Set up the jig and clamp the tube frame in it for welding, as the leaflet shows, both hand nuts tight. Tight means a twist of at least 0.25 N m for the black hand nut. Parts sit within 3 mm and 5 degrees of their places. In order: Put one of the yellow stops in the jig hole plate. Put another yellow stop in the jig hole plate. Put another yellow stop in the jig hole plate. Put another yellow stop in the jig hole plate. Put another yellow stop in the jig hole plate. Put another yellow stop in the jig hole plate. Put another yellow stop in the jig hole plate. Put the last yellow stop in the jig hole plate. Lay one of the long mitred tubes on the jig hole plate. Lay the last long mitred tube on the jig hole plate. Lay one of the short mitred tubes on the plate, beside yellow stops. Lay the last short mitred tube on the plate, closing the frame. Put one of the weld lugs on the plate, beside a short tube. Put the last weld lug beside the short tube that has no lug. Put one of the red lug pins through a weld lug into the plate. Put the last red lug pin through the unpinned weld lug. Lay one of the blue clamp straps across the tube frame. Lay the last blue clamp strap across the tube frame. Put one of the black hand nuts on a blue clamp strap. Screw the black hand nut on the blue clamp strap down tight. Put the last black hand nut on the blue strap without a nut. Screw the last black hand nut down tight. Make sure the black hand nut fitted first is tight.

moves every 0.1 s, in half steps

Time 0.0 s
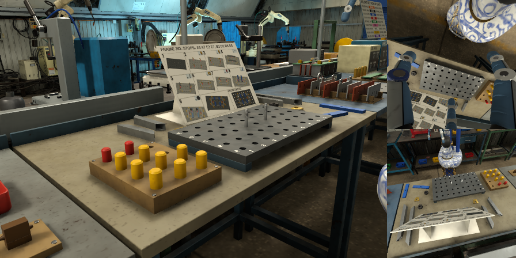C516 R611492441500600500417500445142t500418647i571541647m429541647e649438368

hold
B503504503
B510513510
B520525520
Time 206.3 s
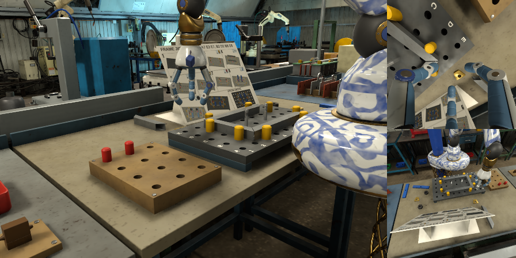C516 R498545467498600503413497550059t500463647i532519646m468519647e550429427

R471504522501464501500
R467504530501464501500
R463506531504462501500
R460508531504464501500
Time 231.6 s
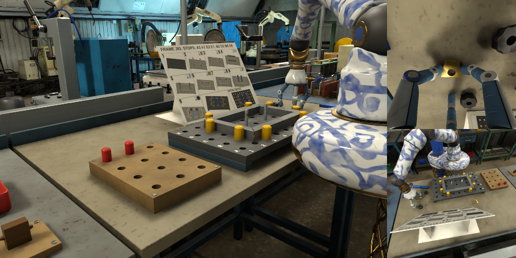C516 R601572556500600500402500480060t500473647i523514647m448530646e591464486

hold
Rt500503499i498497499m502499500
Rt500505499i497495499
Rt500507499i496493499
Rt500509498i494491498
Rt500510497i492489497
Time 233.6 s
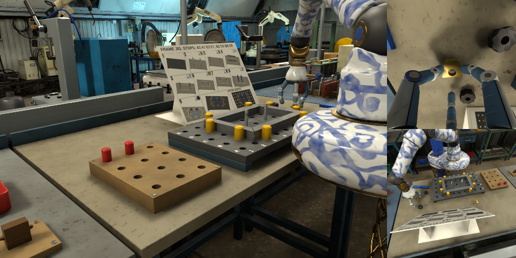C516 R601569556500600500402500480058t500475647i524514648m450529646e591463485

R499494499
R497486500
R499476501
R499468501
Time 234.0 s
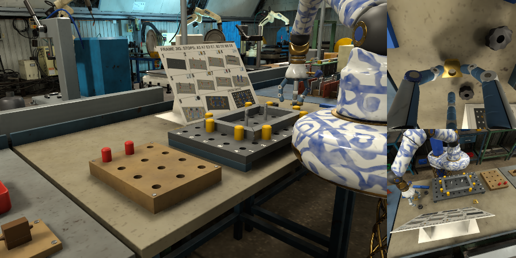C516 R601566556500600500402500480058t500475647i524514648m450529646e591461485

R500460500
R501454499
R500444497500502500500
R494438492500506500500
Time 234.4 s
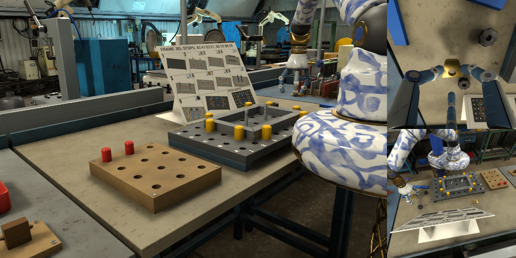C516 R601556556500600500402500482058t500475647i524514648m450529646e591456482

R488444481500516500500
R482460470500524500500
R480478463500530500500
R480492460499530499500
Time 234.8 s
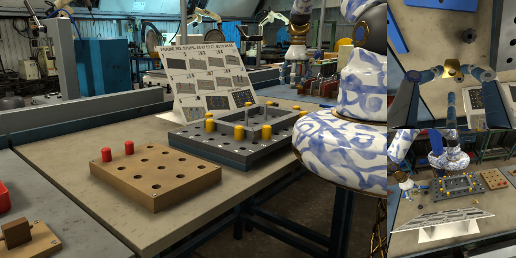C516 R597549550500600501400500499058t500475647i524514648m450529646e588448476

R479498461497530500500
R479498461499530501500
R479496461500530500500
R479496461499530499500
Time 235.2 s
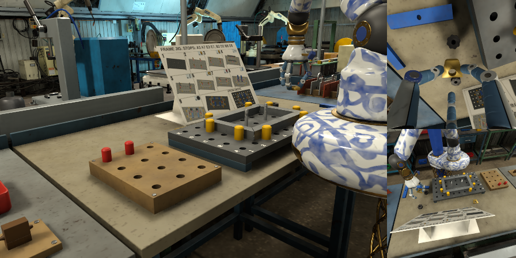C516 R593548541500600501402500521058t500475647i524514648m450529646e584442471

R479498461499532499500
R480500460500532500500
R480498460499530501500
R480496460497530500500
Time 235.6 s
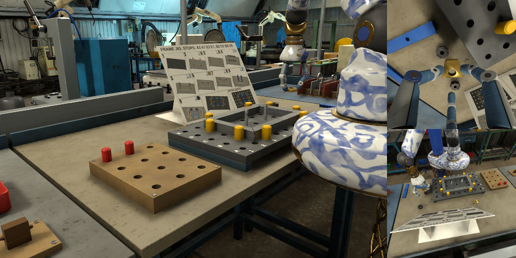C516 R589548533500600500409500542058t500475647i524514648m450529646e580438465

R480496463499530499500
R480498460500530500500
R479496461500530500500
R479496461499530501500
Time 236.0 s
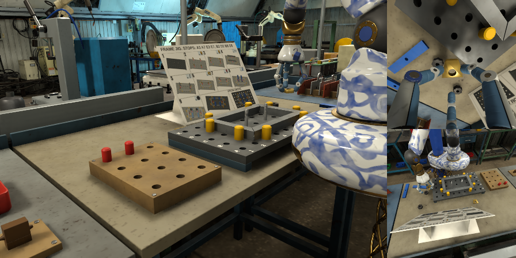C516 R585548525500600501421500561058t500475647i524514648m450529646e577433459

R477496460497530500500
R478496458499530499500
R480498460500530500500
R480498463500530500500
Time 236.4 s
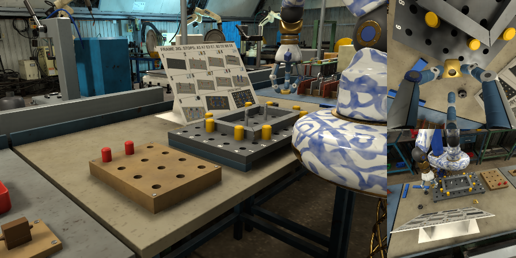C516 R581547516500600500436500577058t500475647i524514648m450529646e574430453

R480498463499530501500
R477498463500530500500
R479498461499530499500
R479498464497530500500
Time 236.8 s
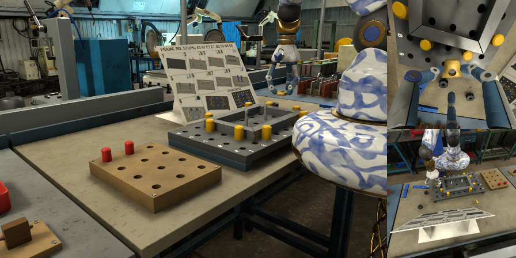C516 R576547507500600500454500589058t500475647i524514648m450529646e572427447

R480498465499528501500
R479498464500526500500
R476500459500522500500
R473504456499520499500
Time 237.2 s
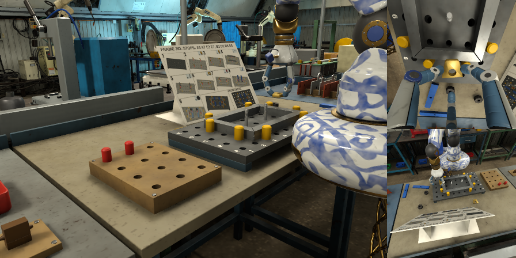C516 R571547499500600500471500596058t500475647i524514648m450529646e570425442

R471506457497516500500
R474506460499510501500
R479508467500506500500
R483512474500504500500
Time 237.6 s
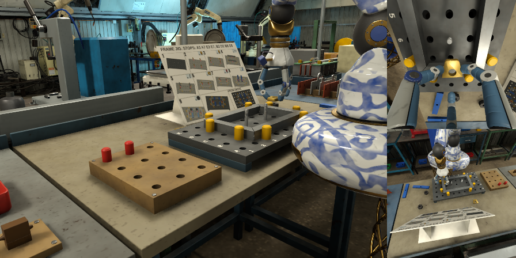C516 R566549491500600500478500598058t500475647i524514648m450529646e569423437

R488518484
R494520492
R498518496
R500514500
